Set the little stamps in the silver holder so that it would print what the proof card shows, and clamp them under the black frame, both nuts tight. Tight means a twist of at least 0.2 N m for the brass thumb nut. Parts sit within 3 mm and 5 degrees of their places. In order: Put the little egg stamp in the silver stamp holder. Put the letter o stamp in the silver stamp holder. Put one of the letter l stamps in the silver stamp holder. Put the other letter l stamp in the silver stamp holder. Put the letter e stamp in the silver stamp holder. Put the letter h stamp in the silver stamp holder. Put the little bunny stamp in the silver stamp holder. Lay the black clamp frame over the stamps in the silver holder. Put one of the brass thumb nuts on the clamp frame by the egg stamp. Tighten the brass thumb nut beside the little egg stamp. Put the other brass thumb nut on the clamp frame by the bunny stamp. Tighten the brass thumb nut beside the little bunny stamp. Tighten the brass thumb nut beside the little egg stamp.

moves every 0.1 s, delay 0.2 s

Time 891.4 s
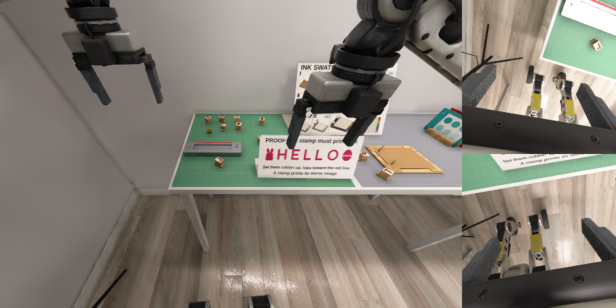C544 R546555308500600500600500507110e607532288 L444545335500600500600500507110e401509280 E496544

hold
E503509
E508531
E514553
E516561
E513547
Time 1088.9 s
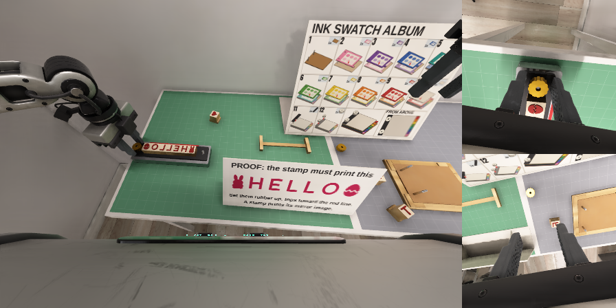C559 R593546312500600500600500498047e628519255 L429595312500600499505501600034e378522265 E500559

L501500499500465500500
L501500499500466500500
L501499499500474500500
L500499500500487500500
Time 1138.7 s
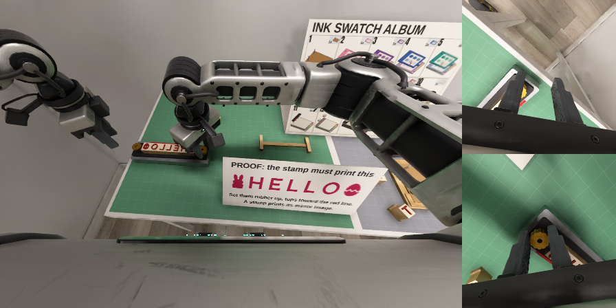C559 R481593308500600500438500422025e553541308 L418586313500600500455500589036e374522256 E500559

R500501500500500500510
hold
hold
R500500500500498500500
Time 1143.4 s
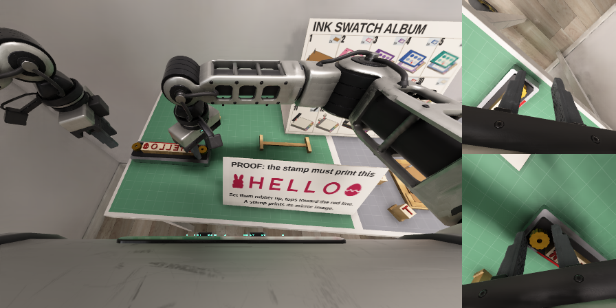C559 R481593308500600500435500424034e553540308 L418585313500600500455500589036e374522256 E500559

R500500501500473500500
R500500501500467500500
R500501501500465500500
R500500502500465500500
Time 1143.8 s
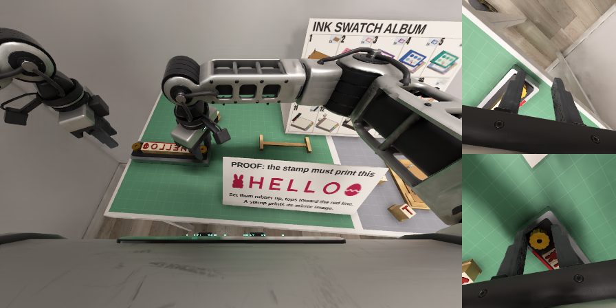C559 R481593308501600500464500407034e553539308 L418585313500600500455500589036e374522256 E500559

R500500502500466500500
R500500501500466501500
R500500501500465500500
R500499502500465500500
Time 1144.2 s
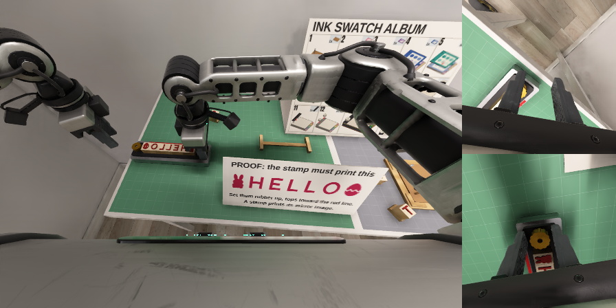C559 R481593309500600500514500401034e553537309 L418585313500600500455500589036e374522256 E500559

R499499501500468500500
R500500501500480500500
hold
hold
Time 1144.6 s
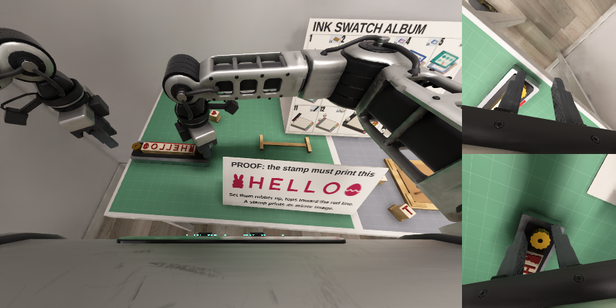C559 R481593309500600501555500416034e553535309 L418585313500600500455500589036e374522256 E500559

hold
R500500500500500500496
hold
R500500500500500500496
hold
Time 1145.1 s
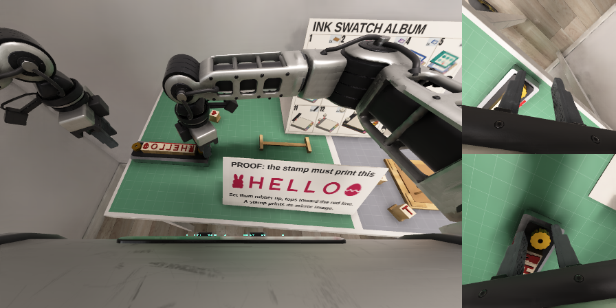C559 R481593310500600500555500417030e553535309 L418585313500600500455500589036e374522256 E500559

R500500500500500500496
hold
hold
hold
